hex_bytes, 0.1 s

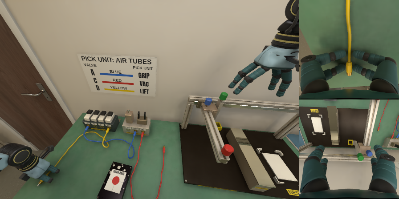R 355 214 324, 0 100 0, -100 0 9, 112, tips 19 -66 131, 19 66 131, -19 66 131, -19 -66 131. L -481 630 201, 0 100 2, 97 0 -26, 12, tips 19 14 109, 19 -14 109, -19 -16 108, -19 15 108. Base. Camera 622, 0 63 78, 100 0 0

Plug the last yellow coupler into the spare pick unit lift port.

800800800800800800000800800800800800800800800800800800800800800800800800800F8F8007E97FF8008177FE80080F80A8007EB7FC800800800
